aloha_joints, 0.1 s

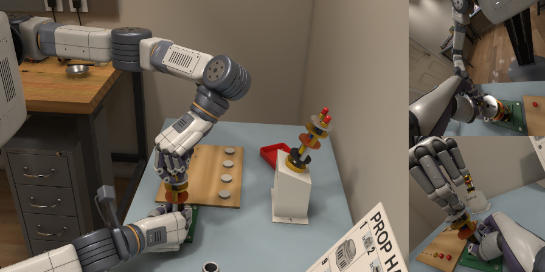R joints 21 50 -40 106 94 -16 27, 539 -107 864, 5 93 -36, 99 -1 12, 7, tips 22 31 124, 17 63 125, 6 43 72, -10 40 64, -21 39 58. L joints 90 -10 -82 35 122 -99 -95, 540 -119 966, -1 -2 -100, 82 57 -2, 5, tips 14 -36 124, 24 -56 126, 7 -56 125, -10 -43 56, -22 -42 51. Torso joints 629. Base. Camera 677 -840 1475, -9 86 -50, 99 11 1
[1.575, -0.181, -1.439, 0.610, 2.136, -1.736, -1.661, 0.06, 0.014, -0.036, 0.124, 0.024, -0.056, 0.126, 0.007, -0.056, 0.125, -0.010, -0.043, 0.056, -0.022, -0.042, 0.051, 0.368, 0.870, -0.700, 1.856, 1.640, -0.286, 0.479, 0.07, 0.022, 0.031, 0.124, 0.017, 0.063, 0.125, 0.006, 0.043, 0.072, -0.010, 0.040, 0.064, -0.021, 0.039, 0.058, 0.629, 0.000, 0.000, 0.000]

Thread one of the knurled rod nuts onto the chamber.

[1.569, -0.152, -1.435, 0.654, 2.132, -1.685, -1.573, 0.03, 0.014, -0.035, 0.124, 0.024, -0.057, 0.126, 0.007, -0.057, 0.125, -0.010, -0.043, 0.056, -0.021, -0.041, 0.051, 0.370, 0.863, -0.714, 1.837, 1.628, -0.296, 0.479, 0.09, 0.015, 0.030, 0.124, 0.015, 0.063, 0.125, 0.006, 0.043, 0.072, -0.010, 0.040, 0.064, -0.021, 0.039, 0.058, 0.628, 0.000, 0.000, 0.000]
